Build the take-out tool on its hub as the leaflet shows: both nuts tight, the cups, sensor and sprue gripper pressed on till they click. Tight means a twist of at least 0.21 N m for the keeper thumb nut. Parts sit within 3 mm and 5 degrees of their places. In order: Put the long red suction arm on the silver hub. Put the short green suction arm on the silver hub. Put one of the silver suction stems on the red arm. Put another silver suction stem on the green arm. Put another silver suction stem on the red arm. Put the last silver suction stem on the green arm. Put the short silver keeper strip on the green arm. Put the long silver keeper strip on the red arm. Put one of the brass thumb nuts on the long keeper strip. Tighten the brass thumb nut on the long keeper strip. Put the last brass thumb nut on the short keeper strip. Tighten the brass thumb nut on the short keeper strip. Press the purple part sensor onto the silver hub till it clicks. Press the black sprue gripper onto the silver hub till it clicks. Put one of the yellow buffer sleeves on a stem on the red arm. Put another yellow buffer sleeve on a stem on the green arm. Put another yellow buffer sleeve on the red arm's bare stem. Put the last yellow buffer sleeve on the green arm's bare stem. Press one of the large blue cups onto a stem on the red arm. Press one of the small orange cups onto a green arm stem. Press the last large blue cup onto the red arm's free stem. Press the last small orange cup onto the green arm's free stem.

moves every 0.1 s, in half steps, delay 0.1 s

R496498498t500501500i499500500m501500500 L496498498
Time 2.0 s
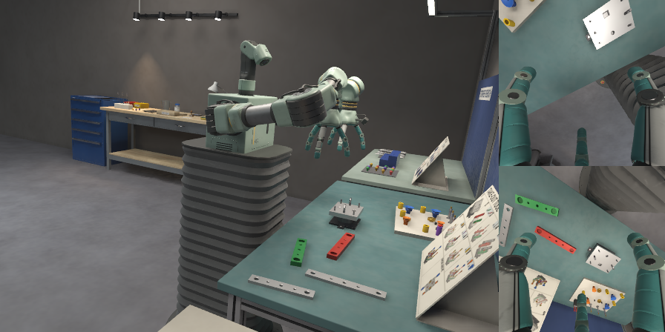C513 R569554561500600500545500589142t500418647i571541647m429541647e539514501 L605558630500600500455500411142t500582647i571459647m429459647e608517698

R503498488500494500500t500509500i492496500m508496500 L496498509
R510500472500486500500t500512500i490494500m510494500 L495498526
R521504452500472500500t500511500i491494500m509494500 L494496548
R529510438500460500500t500508499i491495499m509495499 L494496569
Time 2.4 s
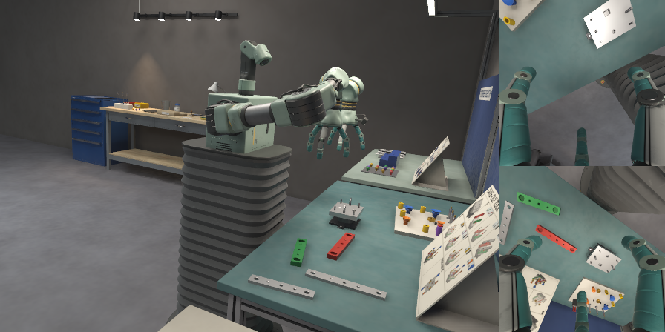C513 R570555559500600500542500591127t500428647i562536647m438536647e538514500 L605558632500600500455500411142t500582647i571459647m429459647e608518699

R533520429500452500500t500506500i491495500m509495500 L493496591
R534530427501448498500t500505500i491495500m509495500 L491498610
R532542431501446498500t500506500i490494500m510494500 L492498623
R530550437501446498500t500507500i490494500m510494500 L491498631
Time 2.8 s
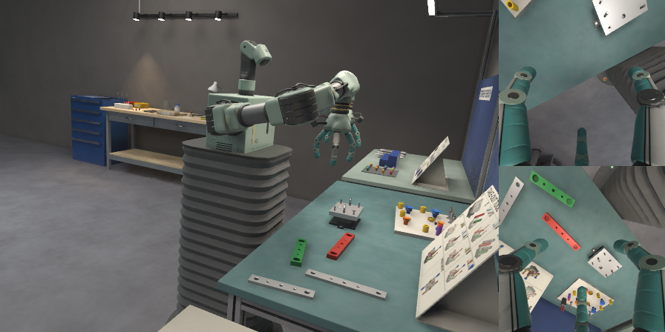C513 R575558548499600500518500598106t500436647i552530647m448530647e533514496 L604558646500600500455499411142t500582647i571459647m429459647e601519711

R527560442498446499500t500508500i490494500m510494500 L490496633
R523566447498446499500t500508500i490494500m510494500 L490498633
R520572454498446499500t500508500i496498500m504498500 L489502624503500499500
R516576459501446498500t500508500i496498500m504498500 L491510612
